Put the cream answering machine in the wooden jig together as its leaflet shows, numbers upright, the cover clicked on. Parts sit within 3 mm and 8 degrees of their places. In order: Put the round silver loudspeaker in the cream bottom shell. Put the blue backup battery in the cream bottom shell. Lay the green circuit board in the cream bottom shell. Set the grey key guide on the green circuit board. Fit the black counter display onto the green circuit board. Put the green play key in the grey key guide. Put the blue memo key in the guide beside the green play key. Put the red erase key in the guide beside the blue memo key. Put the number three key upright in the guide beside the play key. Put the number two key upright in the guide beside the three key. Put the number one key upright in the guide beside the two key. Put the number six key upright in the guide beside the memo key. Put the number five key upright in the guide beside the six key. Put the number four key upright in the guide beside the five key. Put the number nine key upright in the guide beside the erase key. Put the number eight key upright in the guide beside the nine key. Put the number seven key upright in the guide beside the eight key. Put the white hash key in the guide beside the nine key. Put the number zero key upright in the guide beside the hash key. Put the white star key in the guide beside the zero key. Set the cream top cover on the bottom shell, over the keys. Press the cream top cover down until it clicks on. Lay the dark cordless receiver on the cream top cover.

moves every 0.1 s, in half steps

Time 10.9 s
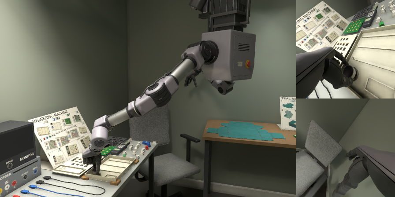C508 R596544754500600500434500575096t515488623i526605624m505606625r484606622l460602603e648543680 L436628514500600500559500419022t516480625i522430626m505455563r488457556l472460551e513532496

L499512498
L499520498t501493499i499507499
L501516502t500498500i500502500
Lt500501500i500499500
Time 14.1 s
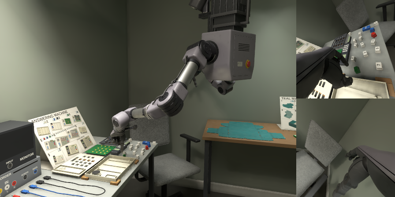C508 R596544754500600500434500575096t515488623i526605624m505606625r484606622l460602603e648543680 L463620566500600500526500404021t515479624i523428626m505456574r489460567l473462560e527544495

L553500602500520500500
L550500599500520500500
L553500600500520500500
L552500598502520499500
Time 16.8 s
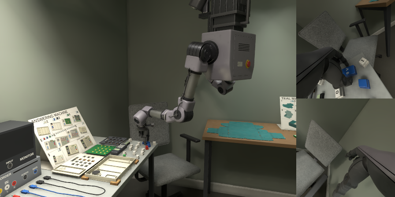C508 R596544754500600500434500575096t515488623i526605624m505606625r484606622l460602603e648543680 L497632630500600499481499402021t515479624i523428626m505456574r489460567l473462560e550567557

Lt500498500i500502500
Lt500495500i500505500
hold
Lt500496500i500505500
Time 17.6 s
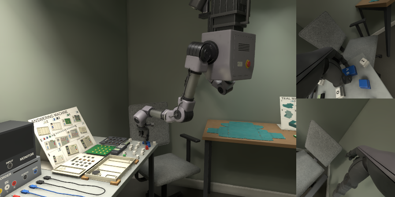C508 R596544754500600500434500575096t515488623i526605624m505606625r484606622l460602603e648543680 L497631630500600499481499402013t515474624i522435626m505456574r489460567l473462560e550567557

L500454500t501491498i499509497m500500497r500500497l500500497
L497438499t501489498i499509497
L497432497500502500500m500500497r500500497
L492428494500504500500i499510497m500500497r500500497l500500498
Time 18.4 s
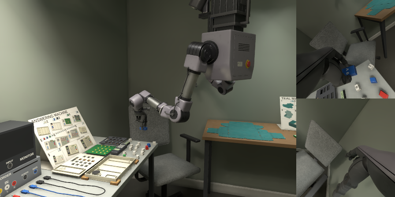C508 R596544754500600500434500575096t515488623i526605624m505606625r484606622l460602603e648543680 L491603626499600500473500404011t514472624i522436625m505456567r489460559l473462554e544566553

L448440455500526500500m500500497r500499497l500499498
L436454446499530498500
L430468440499534498500t502490497m500500497l500499498
L426482435499536498500m500499498r500499499l500499498
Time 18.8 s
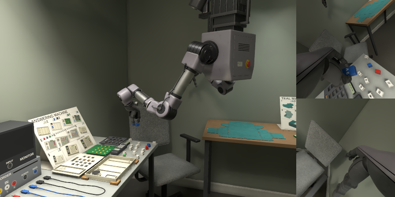C508 R596544754500600500434500575096t515488623i526605624m505606625r484606622l460602603e648543680 L478594614499600500451499413011t514472624i522436625m505456564r488459557l473461552e526560544

L423492434499536498500
L422496434500538500500
L425498438500536500500t503490498r500499499l500499499
L439500447500530500500
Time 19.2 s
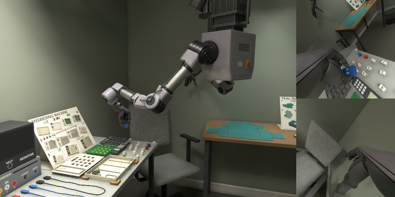C508 R596544754500600500434500575096t515488623i526605624m505606625r484606622l460602603e648543680 L462593600500600500430500429012t515472624i522436625m505455563r488458556l472460551e511550542

L456500460500522500500
L480500480500512500500
hold
L500500500
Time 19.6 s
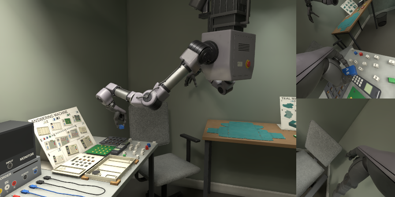C508 R596544754500600500434500575096t515488623i526605624m505606625r484606622l460602603e648543680 L458593596500600501424500435012t515472624i522436625m505455563r488457556l472460550e507546544

hold
B500500501
B502500506
B506498516
B511497528
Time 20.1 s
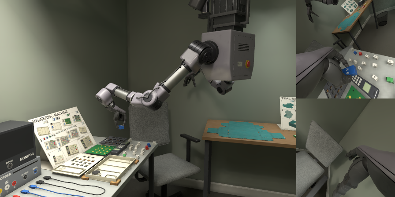C508 R592545754500600500432500573096t515488623i526605624m505606625r484606622l460602603e646543682 L457593594500600500426500433012t515472624i522436625m505455563r488457556l472460550e507546543

B515496539
B519495550
B523494558
B525494565
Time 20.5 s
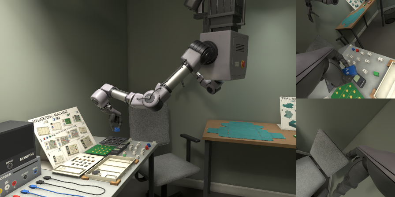C508 R563544756500600500422500563096t515488623i526605624m505606625r484606622l460602603e626543692 L452593579500600500436500423012t515472624i522436625m505455563r488457556l472460550e508546535

B527494570
B529494576
B530493578
B531493581
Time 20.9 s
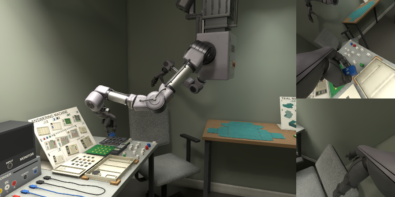C508 R517544751500600500410500544096t515488623i526605624m505606625r484606622l460602603e593542702 L448593553500600500455500411012t515472624i522436625m505455563r488457556l472460550e513546523

B530493578
B529494575
B528494572
B526494567
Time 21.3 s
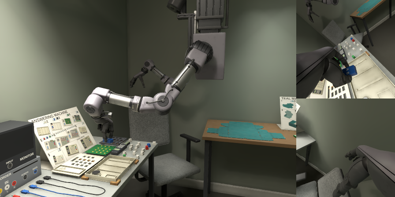C508 R473544735501600500403501523096t515488623i526605624m505606625r484606622l460602603e557542705 L449593527500600500476500403012t515472624i522436625m505455563r488457556l472460550e520546512

B522494559
B518495549
L503502501499500498500 B515496540
B511497528
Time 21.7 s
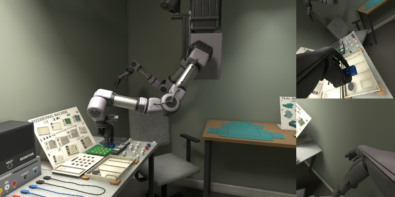C508 R445544719501600500400501508096t515488623i526605624m505606625r484606622l460602603e533542702 L454593510500600500491500400012t515472624i522436625m505455563r488457556l472460550e526546506

B506498516
hold
hold
hold
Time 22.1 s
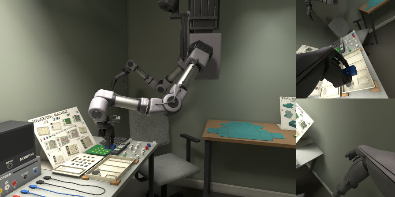C508 R441544716500600500400500505096t515488623i526605624m505606625r484606622l460602603e529543701 L456593507500600500494500400012t515472624i522436625m505455563r488457556l472460550e527546505

hold
hold
R500502500 L500502500
R500510500e500510500 L500510500e500510500
R500524500e500526500 L500524500e500526500
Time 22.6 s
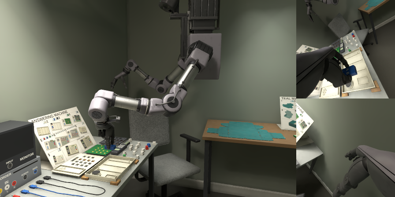C508 R441545716500600500400500505096t515488623i526605624m505606625r484606622l460602603e530543701 L456594507500600500494500400012t515472624i522436625m505455563r488457556l472460550e527546505

R500540500e500540500 L500538500e500540500
R500550500e502546499 L500550500e499546503
R500554500e504548499 L500554500e499544504
R500548500e502544499 L500548500e501542502
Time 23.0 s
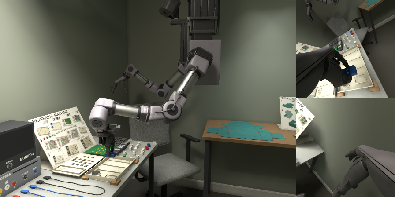C508 R441556716500600500400500505096t515488623i526605624m505606625r484606622l460602603e530553701 L456604507500600500494500400012t515472624i522436625m505455563r488457556l472460550e527555505

R500542500e500542500 L500540500t500490498e500542500
R500540500e500542500 L500540500e502542499
R500540500e500542500 L500542500e500542500
R500542500e500542500 L500542500e500542500
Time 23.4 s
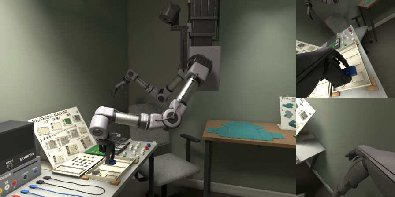C508 R441565716500600500400500505096t515488623i526605624m505606625r484606622l460602603e530562701 L456614507500600500494500400011t514472624i522436625m505455563r488457556l472460550e527564506

R500542500e500542500 L500540500t503490497e500542500
R500536500e498540501 L500536500e501540497
R500526500e494534502 L500526500e502538495
hold
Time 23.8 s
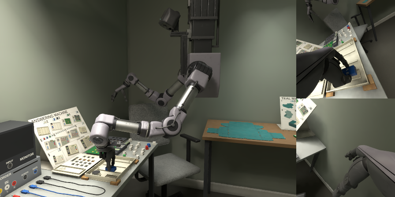C508 R441572716500600500400500505096t515488623i526605624m505606625r484606622l460602603e530570701 L456621507500600500494500400011t514472624i522436625m505455563r488457556l472460550e527573505

hold
hold
hold
hold
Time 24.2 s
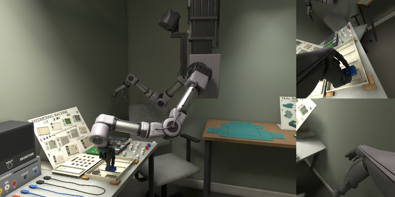C508 R441572716500600500400500505096t515488623i526605624m505606625r484606622l460602603e529570701 L456621507500600500494500400011t514472624i522436625m505455563r488457556l472460550e527573505

hold
hold
hold
L499522503
L496544506502498499500
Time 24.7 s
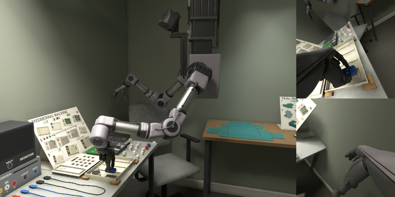C508 R441572716500600500400500505096t515488623i526605624m505606625r484606622l460602603e529570701 L455624507500600500494500400011t514472624i522436625m505455563r488457556l472460550e527574506

L496546508
L497536503t502493499i499507498
L498520501t501498500i500502500
Lt500501500i500499500
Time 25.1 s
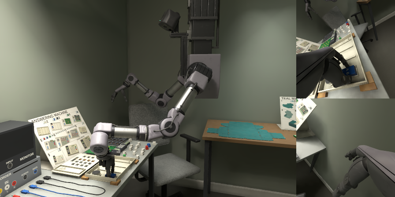C508 R441572716500600500400500505096t515488623i526605624m505606625r484606622l460602603e529570701 L455631508501600501495501400013t515473624i522436626m505455563r488457556l472460550e525574509

hold
Lt500501500i500499500
Li500499500
Lt500503500i500497500
hold
Lt500502500i500497500m500500502r500501502l500501501
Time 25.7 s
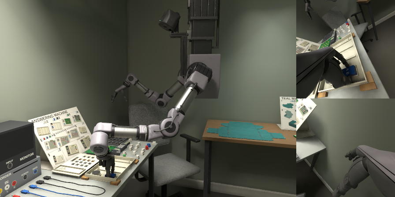C508 R441572716500600500400500505096t515488623i526605624m505606625r484606622l460602603e529570701 L455631508501600501495501400017t515476624i522432626m505455563r488457556l472460550e525574509

Lm500501505r500501505l500501504
Lm500500506r500503506l501503505
Lm500500506r500502506l501502506
Lm500500506r500501505l500501505
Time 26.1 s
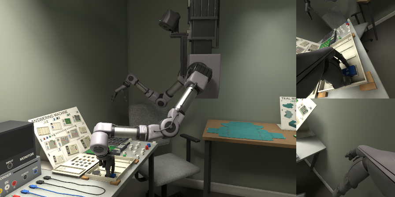C508 R441572716500600500400500505096t515488623i526605624m505606625r484606622l460602603e529570701 L455631508501600501495501400019t514477624i522431626m505455569r489460562l473463555e525574509

Lm500501504r500500504
hold
hold
Rt505503501i500503499
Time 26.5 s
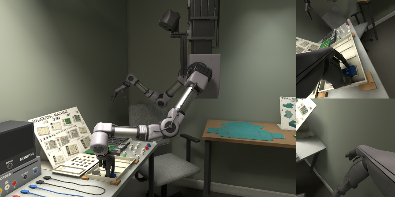C508 R441572716500600500400500505096t515488623i526605624m505606625r484606622l460602603e529570701 L455631508501600501495501400018t514477624i522431626m505456573r489460565l473462559e525574509

Rt534524502i501513494m500508499r500503499
Rt557554489i502522488m500522495r499512496l499504497
Rt554581469i504534474m500536486r497525488l498508495 Lm500500501
Rt517590453i503526479m500533483r497528483l497515488
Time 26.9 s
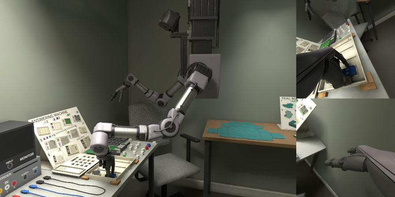C508 R441572716500600500400500505069t578550606i529632609m505635617r482624615l459606601e529570701 L455631508501600501495501400018t514477624i522431626m505456573r489460566l473462559e525574509

Rt486569460m500521486r498520486l496517485
Ri501505494m500510491r499510492l497511489
Rt489509496i500500499m500503497 Ll500500501
Rt495498506i499495505m500481512r501491507l500500499
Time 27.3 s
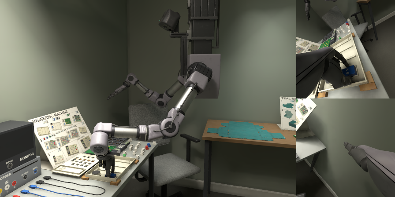C508 R441572716500600500400500505028t560601576i530638603m505649606r481639604l457617591e529570701 L455631508501600501495501400018t514477624i522431626m505456574r489460566l473462559e525574509

Rt493489513i498486511m500424516r505452518l505479512
Rt484484516i497478515m500395480r508408495l513437507
Rt476482512m500416446r507411451l516421474
Rt482487507i499490505m500462443r504446442l511443452
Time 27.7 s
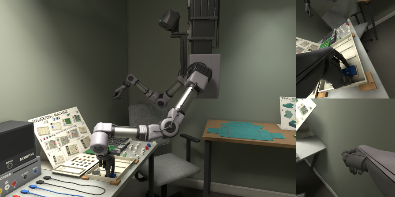C508 R441572716500600500400500505000t541584593i527613621m505541582r489539585l472543587e529570701 L455631508501600501495501400018t514477624i522431626m505456574r489460566l473462560e525574509

Rt490493502i500498500l504478458
Rt496496501i500499500
Rt497498501i500501499m500500497r500501494l500500495
R500504489500496500500t498499500l500501496 L500488500
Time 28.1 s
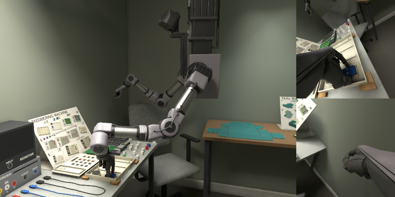C508 R441572716500600500400500505000t533578595i526608624m505540564r489537561l473535557e529570701 L455630508501600501495501400018t514477624i522431626m505456574r489460566l473462560e525574509

R498510471500488500500t499499500i500503498 L500464500500498500500
R497520450501480502500 L493450511500492500500t500503500i500496500
R496524436499474503500 L483450529501482497500t501507500i501493500
R497528427499470503500 L472464548501472496500t501510500i501490500
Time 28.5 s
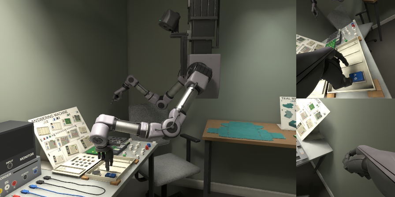C508 R440577704499600500401499489000t533578594i526607624m505540564r489537559l473536554e530574696 L452621512501600501504501400024t515481624i523426626m505456574r489460566l473462560e526575507

R497528425501468502500 L468484558501466496500t500512500i501489500
R496530423501468502500 L465496563501464497500t500512500i501489500
R498530422498466501500 L465500563501462497500t500512500i501489500
R499530424498468501500 L464500561501462496500t500511500i501489500
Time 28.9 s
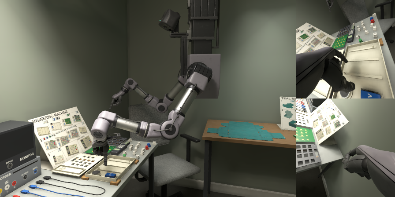C508 R440583688498600500406498465000t533578594i526607624m505540564r489537559l473536554e529579686 L445620525504600502531500405046t515495624i524412626m505456574r489460566l473462560e526578514

R497530425498468501500 L465500563502462495500
R495530421499468503500 L465500563503462497500
R495528421499468503500 L464500561501462497500i500499500
R497530420498466501500 L465502563501462497500
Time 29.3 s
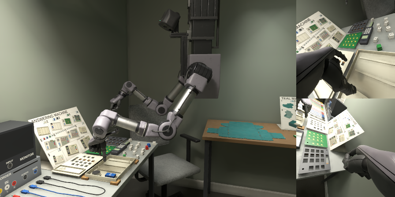C508 R439589671497600498417496444000t533578594i526607624m505540564r489537559l473536554e527581674 L438620539507600505556500417054t515501624i525406626m505456574r489460566l473462560e524582525

R496532423498466501500 L465500563501464497500
R497538425499468503500 L465500563503464497500
R497548425498472501500 L464500561504462499500
R496556429498474501500 L466500561502462499500
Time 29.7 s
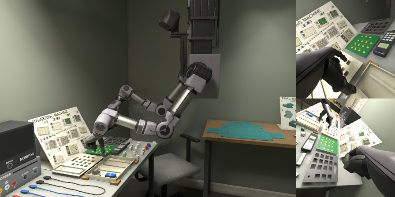C508 R438598654497600497432495427000t533578594i526607624m505540564r489537559l473536554e526582662 L430620552507599510577501436054t515501624i525406626m505456574r489460566l473462560e523583538

R496564434498476501500 L465500563501462497500
R498572439498478501500 L465500563503462497500
R498574446499482503500 L466500561504464499500
R498576448499484503500 L467502563502464499500
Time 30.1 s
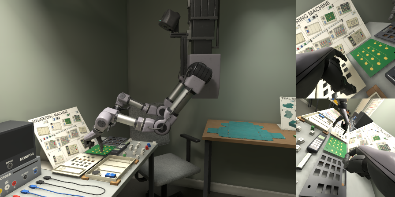C508 R437614642497600495445494417000t533578594i526607624m505540564r489537559l473536554e527583653 L423620566506599514592500460054t515501624i525406626m505456574r489460566l473462560e521582552

R498572454498486501500 L467506563502464499500
R498562458498488501500 L472518552503470501500
R499552466501490502500 L484534531503480501500
R500534477501494502500 L494534513500490500500
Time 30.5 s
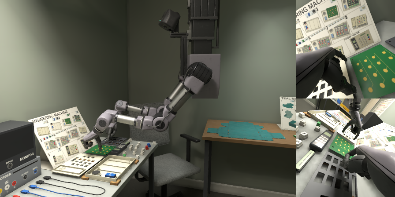C508 R437627633497600494452494412000t533578594i526607624m505540564r489537559l473536554e527582649 L418625575504598517598500478054t515501624i525406626m505456574r489460566l473462560e519580563

L499520503
hold
hold
hold
hold
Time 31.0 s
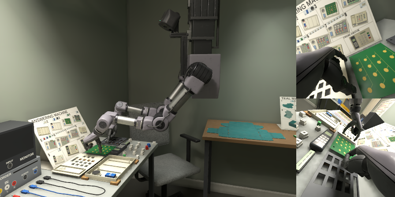C508 R437627633496600494452493412000t533578594i526607624m505540564r489537559l473536554e527582648 L418626575504599516598500479054t515501624i525406626m505456574r489460566l473462560e520580563

hold
R500518500499498498500 L500516500500502500500
R500534500 L500532500502502499500
R498536501498500501500 L500536500
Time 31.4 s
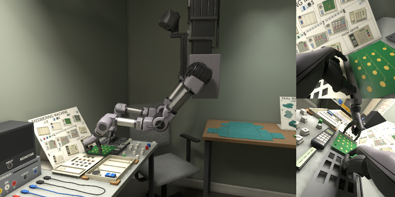C508 R437632633497600494453493412000t533578594i526607624m505540564r489537559l473536554e526582649 L418630575504598517597500478054t515501624i525406626m505456574r489460566l473462560e519580562

R498526501 L500526500
R499516498i500503498 L501514504
R498506494i500503498 L502506506
R497502492i500503497 L503502508
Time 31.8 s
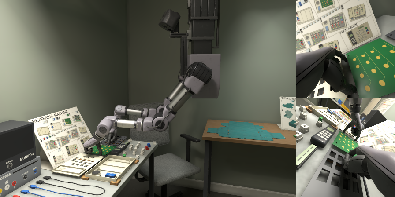C508 R436635632497600493453492412000t533578594i526607624m505540564r489537559l473536554e526582649 L418633576504598517597500478054t515501624i525406626m505456574r489460566l473462560e519580562

R497500492 L503500508
Ri500504497
R499496498i500502499 L501498502
R500484500i500502499 L498486501
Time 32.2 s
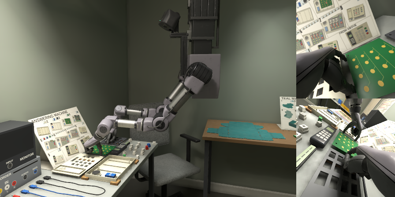C508 R436634631497600493453493412000t533578594i526609622m505540564r489537559l473536554e526581648 L418633577504598517597500478054t514501624i525406626m505456574r489460566l473462560e520580563

R499472498i500502499 L498472501
R499462498i500503499 L501460502t501500500
R500458500i500502499 L501456502
R500472500i500503499 L500472500
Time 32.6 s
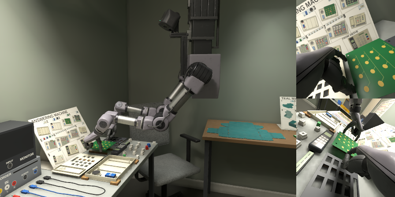C508 R436627632496600493453493412000t533578594i526608622m505540564r489537559l473536554e526581648 L418625577504598517598500478054t514501624i525406626m505456574r489460566l473462560e520580564

R499488498i500504499
Ri500503499 Li500501499
Ri500504499 Lt502500500
L501500502
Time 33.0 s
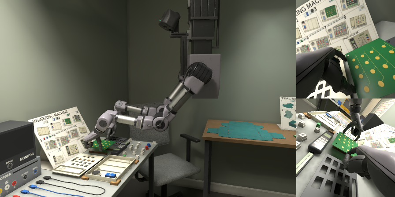C508 R436626631497600493453493412000t533578594i526609622m505540564r489537559l473536554e526581647 L418624576504598517597500478054t515501624i525407625m505456574r489460566l473462560e520580564

Ri500504498
Lt502500501
Ri500504498 Li500500501 B499501500
Ri501505498 B499502500
B498503500
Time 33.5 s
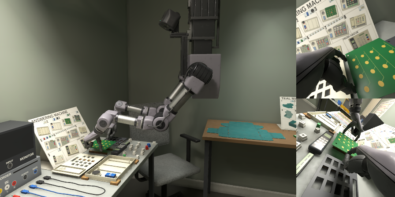C508 R437626631497600493453493412000t533578594i526609621m505540564r489537559l473536554e526581647 L418624576504598517597500478054t515501625i525407626m505456574r489460566l473462560e520580563

B497504500
Lt501499500i500503500 B496506500
Lt500494501i499508501m500500498r500500498l500500498 B496507500
Ri501505498 Lt500489501i499513501m500500497r500500497 B496508500
